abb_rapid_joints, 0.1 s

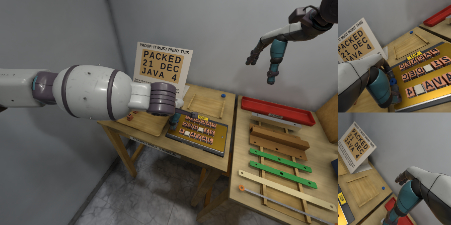R joints 87 64 -28 119 -116 94 -142, 685 -369 254, 0 0 -100, 100 0 0, 119, tips 21 -14 152, 30 130 154, 6 130 154. L joints 121 33 -100 124 45 -74 83, 630 -52 30, 0 0 -100, -95 30 0, 11, tips 27 -35 133, 26 -79 135, 8 -55 88. Torso joints 343. Base. Head -3 46. Camera 243 -4 494, 70 -3 -72, -5 -100 0
T_ROB_R: MoveAbsJ [86.9,64.4,-27.6,119.0,-115.6,94.4,-142.2], vmax, fine, tool0;
T_ROB_R: g_MoveTo 119.0;
T_ROB_R: Set_thumb [21.3,-13.5,151.9];
T_ROB_R: Set_index [29.9,129.6,153.6];
T_ROB_R: Set_middle [5.7,130.3,154.5];
T_ROB_L: MoveAbsJ [120.6,32.8,-100.1,124.3,44.7,-74.2,82.8], vmax, fine, tool0;
T_ROB_L: g_MoveTo 11.5;
T_ROB_L: Set_thumb [26.8,-34.9,133.2];
T_ROB_L: Set_index [26.2,-78.6,135.0];
T_ROB_L: Set_middle [8.4,-55.0,88.0];
Set_torso [342.7];
Set_base [0.0,0.0,0.0];
Set_head [-2.8,45.8];

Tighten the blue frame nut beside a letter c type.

T_ROB_R: Set_thumb [21.3,-13.4,152.0];
T_ROB_R: Set_index [30.0,129.5,153.6];
T_ROB_R: Set_middle [5.7,130.2,154.5];
T_ROB_L: g_MoveTo 0.0;
T_ROB_L: Set_thumb [25.8,-40.9,132.1];
T_ROB_L: Set_index [27.2,-71.6,134.0];
T_ROB_L: Set_middle [8.4,-55.0,88.3];
Set_base [0.0,0.1,0.0];
